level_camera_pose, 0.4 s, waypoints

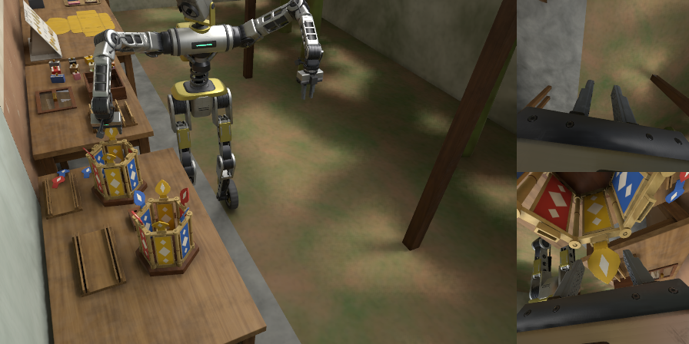R -569 975 1424, -11 87 47, -98 0 -22, 64. L 271 893 1663, 1 100 -1, 91 0 41, 30. Base. Camera 1233, 3 63 77, 100 -5 0
R358744606489587547402500478064 L568723666501600499591500541030 B500500500

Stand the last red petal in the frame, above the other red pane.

R358741605490588547402500478064 L568723666500600499591500540030
